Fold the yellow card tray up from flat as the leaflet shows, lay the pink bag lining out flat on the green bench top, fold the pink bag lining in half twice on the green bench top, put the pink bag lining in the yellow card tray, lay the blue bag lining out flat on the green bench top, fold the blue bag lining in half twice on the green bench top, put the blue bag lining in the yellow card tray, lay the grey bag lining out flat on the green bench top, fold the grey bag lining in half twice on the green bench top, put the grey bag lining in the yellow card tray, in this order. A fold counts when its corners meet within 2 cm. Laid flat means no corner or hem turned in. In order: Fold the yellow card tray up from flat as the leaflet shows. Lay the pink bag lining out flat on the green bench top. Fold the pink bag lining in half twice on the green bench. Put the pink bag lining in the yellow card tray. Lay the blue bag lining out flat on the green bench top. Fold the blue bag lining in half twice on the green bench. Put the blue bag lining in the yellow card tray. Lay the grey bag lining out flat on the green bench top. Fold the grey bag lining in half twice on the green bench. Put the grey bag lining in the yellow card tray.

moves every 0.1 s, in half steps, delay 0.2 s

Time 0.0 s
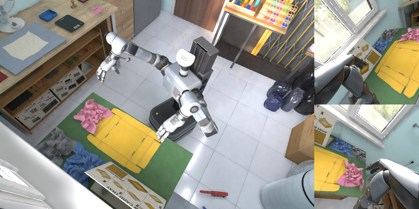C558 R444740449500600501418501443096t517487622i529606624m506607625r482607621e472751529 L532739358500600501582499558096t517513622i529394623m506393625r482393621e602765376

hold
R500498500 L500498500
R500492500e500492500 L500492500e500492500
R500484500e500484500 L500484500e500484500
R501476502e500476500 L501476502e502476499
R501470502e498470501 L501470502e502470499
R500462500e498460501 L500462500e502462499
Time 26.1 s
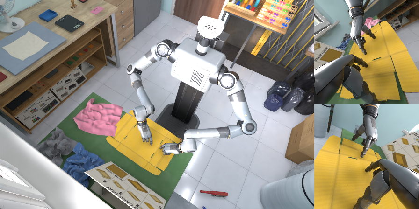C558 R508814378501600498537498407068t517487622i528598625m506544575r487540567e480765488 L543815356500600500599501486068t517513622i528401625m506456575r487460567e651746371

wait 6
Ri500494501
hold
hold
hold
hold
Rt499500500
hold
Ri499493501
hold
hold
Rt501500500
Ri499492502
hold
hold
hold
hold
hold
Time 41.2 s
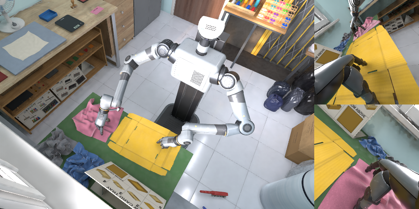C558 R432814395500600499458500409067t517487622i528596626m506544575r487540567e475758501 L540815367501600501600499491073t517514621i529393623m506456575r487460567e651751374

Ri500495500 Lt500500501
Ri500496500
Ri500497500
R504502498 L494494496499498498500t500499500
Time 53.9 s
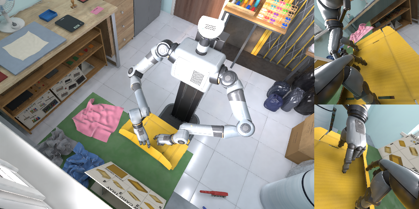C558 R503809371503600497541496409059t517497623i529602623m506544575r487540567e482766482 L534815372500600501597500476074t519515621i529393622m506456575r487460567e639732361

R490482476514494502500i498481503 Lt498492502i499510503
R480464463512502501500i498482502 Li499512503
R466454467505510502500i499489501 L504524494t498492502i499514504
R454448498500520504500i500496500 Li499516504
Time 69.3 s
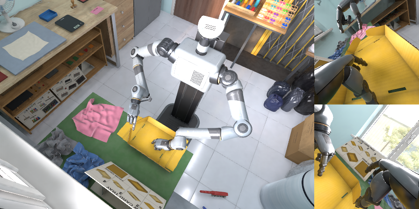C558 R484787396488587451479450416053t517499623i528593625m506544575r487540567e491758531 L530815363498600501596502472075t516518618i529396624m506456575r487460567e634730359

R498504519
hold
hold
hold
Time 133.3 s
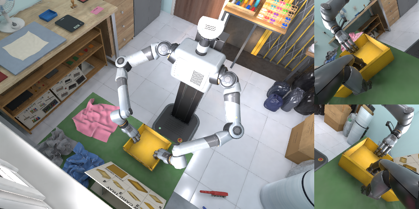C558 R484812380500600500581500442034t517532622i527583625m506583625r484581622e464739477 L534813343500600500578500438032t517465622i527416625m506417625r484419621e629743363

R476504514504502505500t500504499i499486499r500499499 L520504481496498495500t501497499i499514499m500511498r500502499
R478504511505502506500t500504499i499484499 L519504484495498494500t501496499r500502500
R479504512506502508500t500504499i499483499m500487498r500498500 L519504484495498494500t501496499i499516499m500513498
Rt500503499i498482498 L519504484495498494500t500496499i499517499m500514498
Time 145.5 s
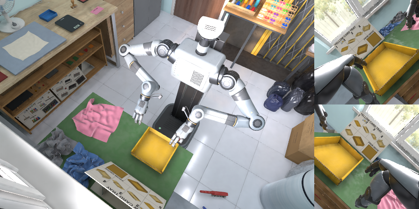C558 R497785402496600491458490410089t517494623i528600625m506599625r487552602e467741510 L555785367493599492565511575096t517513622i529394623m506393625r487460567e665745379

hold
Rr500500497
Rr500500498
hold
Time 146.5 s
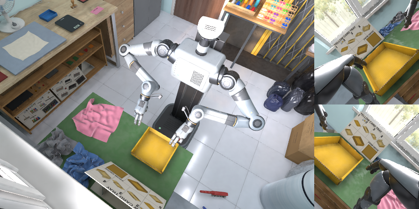C558 R497785403496600491457490410096t517487622i529606623m506606625r487540567e468741512 L554785367493599492566511574096t517513622i529394623m506393625r487460567e663745378

Le497514508 B500500463
B500500456
R498500501 B500500451
L498500501 B500500445
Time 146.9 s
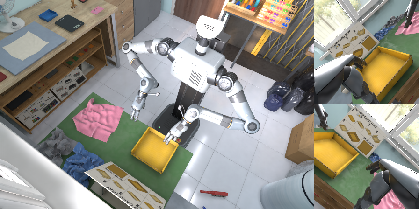C558 R489785414495600492447490416096t517487622i529606623m506606625r487540567e474744525 L541785372492599493574511566096t517513622i529394623m506393625r487460567e652747371

B500500440
Re504508500 B500500434
Le498492496 B500500431
B500500426
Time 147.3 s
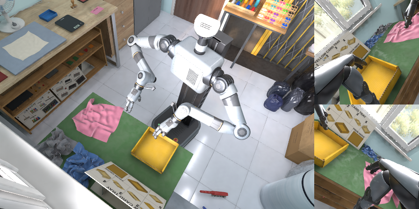C558 R480785430493600493435490425096t517487622i529606623m506606625r487540567e484744545 L526785380491599494583511554096t517513622i529394623m506393625r487460567e633747362

B500500422
R501500502500502500500 B500500419
B500500416
L501498502 B500500415
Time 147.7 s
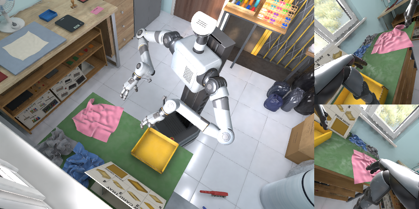C558 R473785455492600494420490441096t517487622i529606623m506606625r487540567e503745566 L506785396490599496593511535096t517513622i529394623m506393625r487460567e605746354

B500500414
R500500500 B500500413
B500500414
L500500500 B500500414
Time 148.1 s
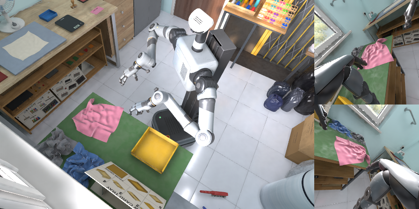C558 R471785484491600496407490464096t517487622i529606623m506606625r487540567e528745585 L489785419489599499599511510096t517513622i529394623m506393625r487460567e574746353

B500500416
L500500500 B500500417
B500500420
B500500424
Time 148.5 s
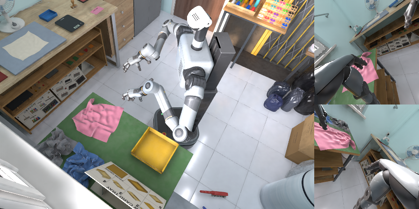C558 R477785513490600499401490488096t517487622i529606623m506606625r487540567e557745596 L478785446489599502598511485096t517513622i529394623m506393625r487460567e544746361

B500500428
B500500432
B500500437
B500500442
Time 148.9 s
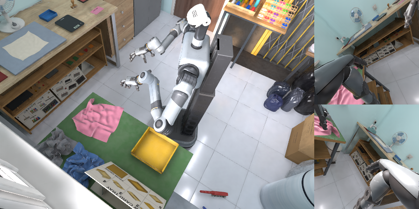C558 R488785537490600501401490510096t517487622i529606623m506606625r487540567e584745600 L474785471490599504593511464096t517513622i529394623m506393625r487460567e520746373

B500500448
L501500497 B500500454
R499500498 B500500461
B500500467
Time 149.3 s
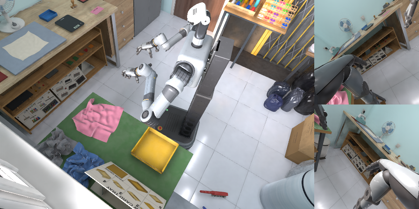C558 R500785553490599503404490527096t517487622i529606623m506606625r487540567e603745599 L475785490491599506585511449096t517513622i529394623m506393625r487460567e505746385

B500500474
Re498492505 Le504506500 B500500481
L499500498 B500500488
R499500498500498500500e493478512 Le495492498
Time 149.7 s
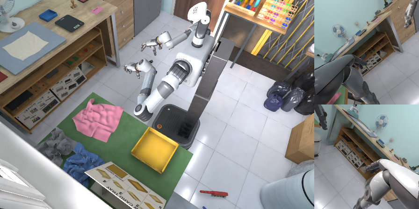C558 R507785561491599504407490535096t517487622i529606623m506606625r487540567e613744598 L476785500491599506580511441096t517513622i529394623m506393625r487460567e498746392

L499500498 B505500500
B514500501
R496500502 B524500501
B533500500
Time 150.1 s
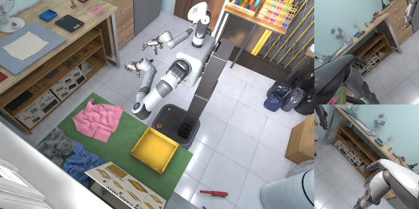C558 R507784562490599504407490536096t517487622i529606623m506606625r487540567e611742600 L476784502491599507579511440096t517513622i529394623m506393625r487460567e494745394

B541500500
B549500500
B556500500
B561500500
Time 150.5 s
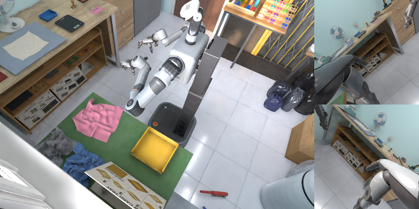C558 R494785569491599504407490536096t517487622i529606623m506606625r487540567e596741609 L462785509491599507579511440096t517513622i529394623m506393625r487460567e480745402

B565500501
B569500501
B570500501
B570500500
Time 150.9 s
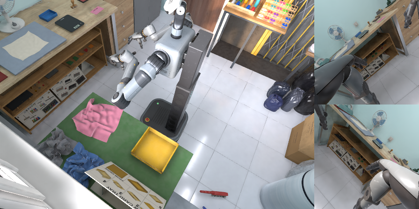C558 R470785582491599504407490536096t517487622i529606623m506606625r487540567e572741622 L439785522491599507579511440096t517513622i529394623m506393625r487460567e455745415

B568500500
B566500500
B561500500
B556500500
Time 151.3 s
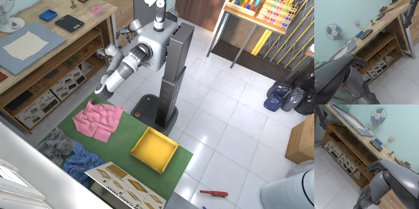C558 R444785597491600504407490536096t517487622i529606623m506606625r487540567e546741636 L412785537492599507579511440096t517513622i529394623m506393625r487460567e430745429

B549500500
B541500500
B533500500
B524500500
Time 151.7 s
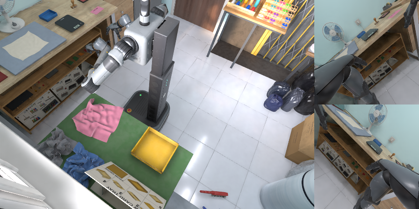C558 R423785608491600503407490536096t517487622i529606623m506606625r487540567e527741646 L392785548492599506579511440096t517513622i529394623m506393625r487460567e411745439

B515500501
hold
B500500505
B499500511
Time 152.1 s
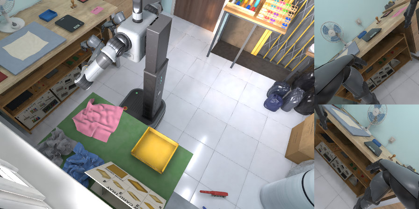C558 R415785612491600503407490536096t517487622i529606623m506606625r487540567e521741650 L384785552492599506579510440096t517513622i529394623m506393625r487460567e405745443

B499500520
Re504520489 Le514520502 B500500528
R497500499 L497502499 B500500535
Re496498500 B500500540
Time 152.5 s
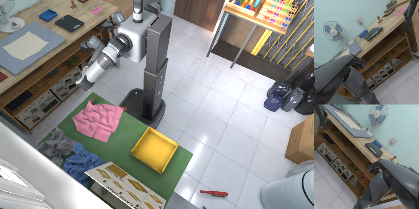C558 R413785609490599503406490532096t517487622i529606623m506606625r487540567e515743650 L384785547491599506582511443096t517513622i529394623m506393625r487460567e410747438

R499498498 L501498497 B500500546
R499500498 B500500553
Le505506502 B500500558
L499500498 B500500564
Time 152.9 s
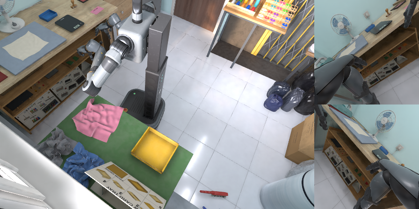C558 R403784597490599502403490520096t517487622i529606623m506606625r487540567e498743651 L382785533490599505588511454096t517513622i529394623m506393625r487460567e424747427

Re497494504 B500500568
B500500573
B500500576
B500500580
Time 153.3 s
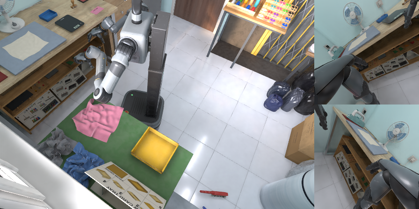C558 R391785578490600500400490501096t517487622i529606623m506606625r487540567e473742650 L383785511490599503595511472096t517513622i529394623m506393625r487460567e445748415

B500500583
R501500497 B500500585
B500500585
B500500586
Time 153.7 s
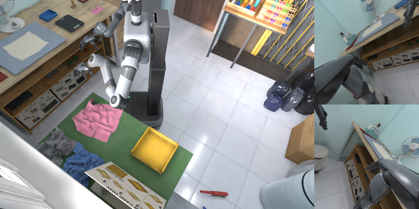C558 R382785551490600498403490477096t517487622i529606623m506606625r487540567e444742640 L390785484489599501599511495096t517513622i529394623m506393625r487460567e474748406

B500500586
B500500586
B500500584
B500500583
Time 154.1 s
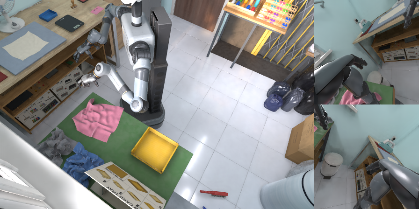C558 R379785522491600495412490454096t517487622i529606623m506606625r487540567e417742623 L404785459489599498597511520096t517513622i529394623m506393625r487460567e505748405

B500500580
B500500577
B500500573
B500500568
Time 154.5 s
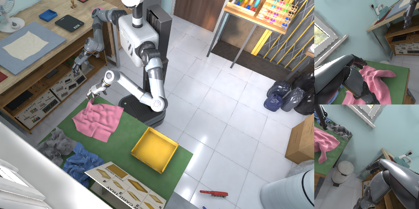C558 R384785494493600493426490434096t517487622i529606623m506606625r487540567e396742602 L423785439490599496590511543096t517513622i529394623m506393625r487460567e533748410

B500500564
B500500559
R499500503 B500500553
B500500546
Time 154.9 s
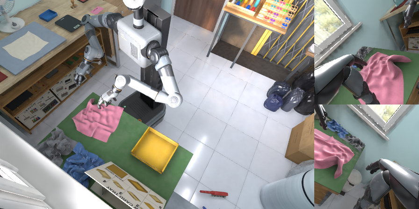C558 R393785472494600492440490420096t517487622i529606623m506606625r487540567e383742581 L442785426491599494579511560096t517513622i529394623m506393625r487460567e555748420

B500500539
L498500501 B500500533
B500500526
R498498501 B500500519
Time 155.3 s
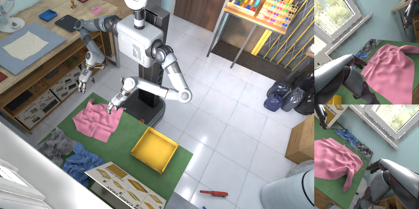C558 R401785459495600491452490413096t517487622i529606623m506606625r487540567e377742567 L456785420492599493570511570096t517513622i529394623m506393625r487460567e568748428

Le498494496 B500500512
L498500501e498472481
hold
hold
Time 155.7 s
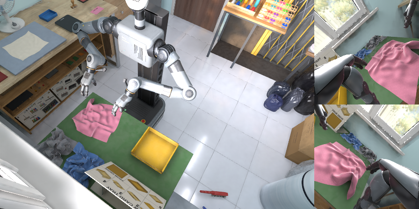C558 R404784454495600491456490411096t517487622i529606623m506606625r487540567e376742562 L461785418493599492567511574096t517513622i529394623m506393625r487460567e572746429

hold
hold
hold
hold
hold
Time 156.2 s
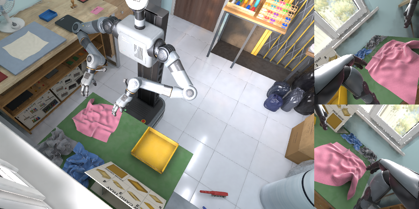C558 R404785454496600491456490411096t517487622i529606623m506606625r487540567e376742562 L461785418493599492567511574096t517513622i529394623m506393625r487460567e571745428

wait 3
Le501508506
L502500499
hold
hold
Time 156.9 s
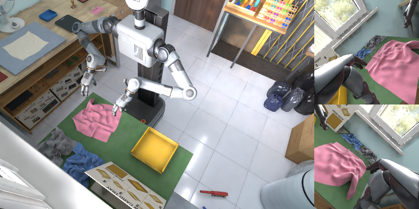C558 R404785454496600491456490411096t517487622i529606623m506606625r487540567e376742562 L461785418493599492567511574096t517513622i529394623m506393625r487460567e571746429

hold
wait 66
R482512467493500504500t500512502i499495502m500495500 L481512469495502504500t500495502i499510502m500506500
R463524433487498506500t500518502i499489501m500490500 L462524436489504510500t500489502i498516502m500511500e483508493
R453532418486498507500t500517502i499489501m500489500 L454532420488504512500t500489502i499515501m500511500e480510490
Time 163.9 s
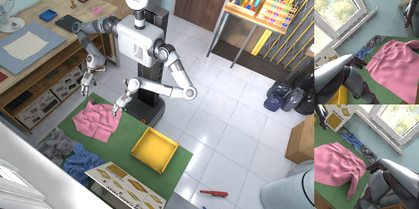C558 R403785452495599489456488411096t517489622i529605624m506606625r487540567e376743561 L460786416491599491567513573096t517512622i529396624m506394625r487460567e571746429

R452532419484500508500t500512500i499489500m500489500 L454530420488504512500t500489501i499511500m500511500
R453530423484500508500t500511500i499490500m500489500 L455528422488504512500t500490500i499510500m500512500
R455528422481498507500t500513500i499489500m500489500 L456528423486506513500t500491500i499511500m500512500
R455530422481498507500t500515500i499489500m500488500e512528456 L456528423486506513500t500491500i499510500m500512500e470520497
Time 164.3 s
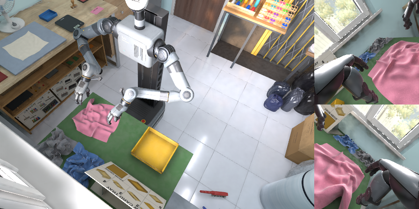C558 R393792434489597479458476412067t517508624i528591625m506592625r487540567e378750552 L450792398483597483568524570071t517498624i527413625m506409625r487460567e565750427

R453532421484500508500i499489500m500488500 L455530422487504515500t500491500i499511500m500512500e464522495
R453530421484500508500t500502500i499489500m500488500 L454530420487504515500t500491500i500505500m500512500e460526500
R456534423484498508500t500502500i500495500m500494500 L456534423488506512500t500492500i499506500m500505500
R463548438486498507500t500502500i499494500m500494500 L466546439489504510500t500491500m500506500
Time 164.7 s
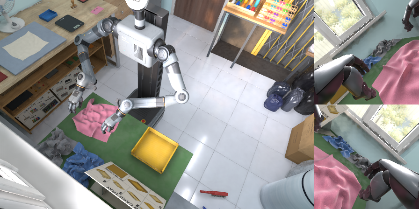C558 R383798417484593468460464416039t517521624i526577625m506577625r487540567e381756542 L440799382473593475567536564046t517487624i526426625m506424625r487460567e557754426

R471562454487500504500t500503499i500497499m500498499 L474560455491502509500t500499499i500504499m500503499
R486562476t501514497i499491499m500492498r500500498 L487564477t501486497i499509498m500511497r500500498
R493552490t500503499i500497499m500498499r500501500 L494552487t500497500i500501500m500501500r500500501
R479530479498498501500t500509498i500495499m500495499r500500498 L488530470499496503500t500491499i500503500m500503500r500500499
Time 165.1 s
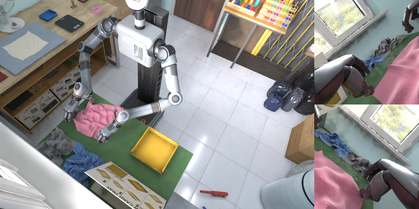C558 R377810406482590461462457418030t517525623i526570624m506571624r487540566e388764534 L434810372468590471567543560033t517480623i526431624m506430624r487460566e549762430

R458510460500496500500t499492502i500503501m500502501r500500501e494488456 L476510447500492500500t499502501i500496501m500496502r500500501
R444510449504496498500t499489502i500503501e485474443 L469510431503488496500t499505501
R444506449507496496500t499486503 L468504429505488496500t499507501
R465490468t499487502 L481488456505492496500t499508501m500499500
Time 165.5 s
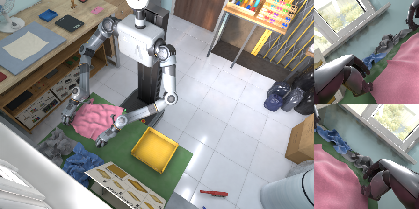C558 R370812399483590460464457417023t518530622i526569625m506570624r487540566e388762526 L430813362470590470564543564025t518472623i526431625m506430625r487460566e539764428

R488474495t498487502 L498472487
R516468532505500497500 L521462525503498496500t499503501e543476483
R536466565509500496500t499500500 L543464561506498495500t500499500
R544468581512502497500t500505499 L555468576510498493500t500498500
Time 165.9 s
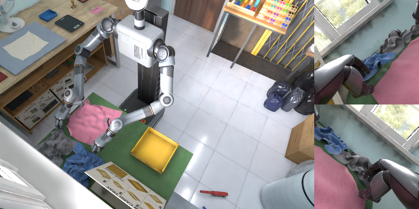C558 R367809398485592464464461415037t516517624i526571625m506570624r487540566e383756525 L429809359473592471563539567034t517480624i526430625m506429625r487460567e539759424

R547472582512502497500t501506499 L555472576509500491500t500498500
R545476578513502494500e474466561 L552474570511500490500
R543476579513500494500e474462557 L552476570511498490500t500499500
R543474579513500494500t500501500e481462556 L556474573511498490500e557468503
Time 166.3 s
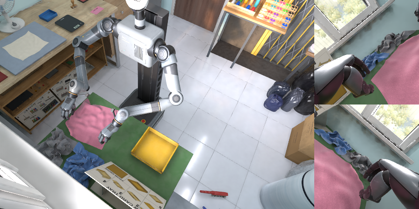C558 R376802415487595471462469413033t517522623i526571625m506570624r487540566e377751539 L441802374479595477564531570032t517478624i526430625m506429625r487460567e554755425

R545472583513502494500e484464554 L556472575509498491500e556466506
R546470580513502496500 L554472574509500491500
R546474580513500496500 L554474574511500490500
R543474579513500494500 L553474572511498490500
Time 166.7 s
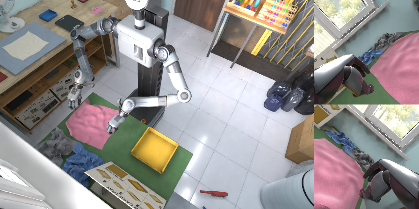C558 R385796432491597479460477411032t517522623i526571625m506570624r487540566e374743551 L453797390485597483564523573031t517477624i526430625m506429625r487460567e566748426

R540476574513502494500 L550476567509498491500
R525484548 L532484542506500495500
R511494517 L511494514503500496500
hold
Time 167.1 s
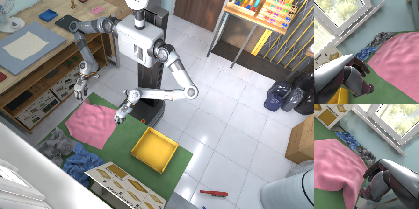C558 R393792447494599486458485410032t517522623i526571625m506570624r487540566e373737560 L463792403490599489565515575031t517477624i526430625m506429625r487460567e574743429

R498500496502500499500
R500500500
hold
hold
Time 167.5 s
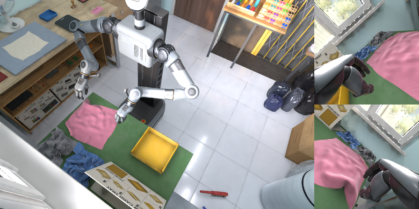C558 R393792447494599487458486410032t517522623i526571625m506570624r487540566e373737560 L463792403491599489565514575031t517477624i526430625m506429625r487460567e574743429

hold
R499502498
hold
hold
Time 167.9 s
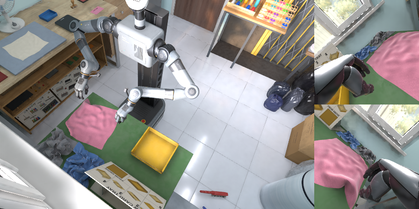C558 R393792447494599487458486410032t517522623i526571625m506570624r487540566e373737560 L463792403491599489565514575031t517477624i526430625m506429625r487460567e574743429

hold
R495516494487498506500 L483516533491502509500e494530516
R489532487475496512500 L464534567480504519500e489566537
R490540489469496513500 L454540584476504523500e482584551
R491542491470496512500 L457540581476502523500e481578556
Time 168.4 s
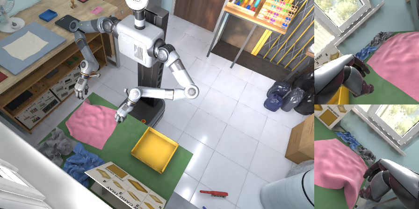C558 R392794446491598481459479411032t517522623i526571625m506571624r487540566e375740562 L460794407487598485565520573031t517477624i526430625m506429625r487460567e573749433

R491556491474496510500 L464556567480502519500e481566556
R494568492482498509500e539556512 L473570549485504514500e483550546
R498570496491498504500e533546504 L486570527e488532530
R504556503e524532504 L499556507e497514517
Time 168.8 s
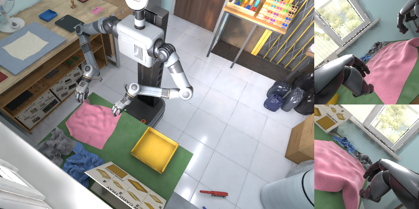C558 R390804443484591462464459416032t517523623i526571625m506571624r487540566e383752566 L451804422473591470562541567031t517477624i526430625m506429625r487460567e569764443

R519530522e519514517 L518530496501500502500e512494507
R539518543e518504533 L535514490e530480501
R547512551t500492502e517498540 L545510483t499506501e538472500
R550510553t500488503e517494539 L550508480501500497500t498508501e539466499
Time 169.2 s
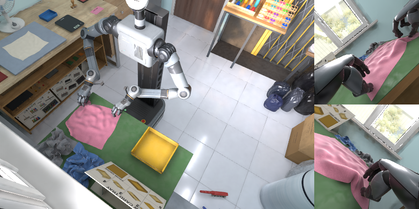C558 R393813446483590460466456417024t517531622i526571625m506571624r487540566e387755570 L452813424470590468561544566025t519471623i526430625m506429625r487460567e571763446

R552508552505500497500t500485503 L556508477503500496500t497511502e540458496
R550506549507500496500t500483503 L555504476505500496500t496512502
R533490531t500482503 L536488482t496513502
R511470513504502498500t500481503 L518468491503498496500t496514502
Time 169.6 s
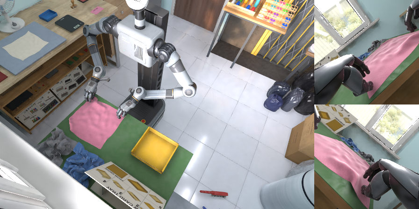C558 R403813456484591461465458416023t517532622i526571625m506571624r487540566e390753577 L463813421470590469562543566024t519470622i526430625m506429625r487460567e579755445

R486442507509506496500t499485502 L522440489505496493500
R475426508513506494500t500499500 L532426489510494488500t500499500e527434473
R484450508512504497500t500507499 L527448496t501494499e515450481
R495480504t500510499 L511480499503498496500e505480491
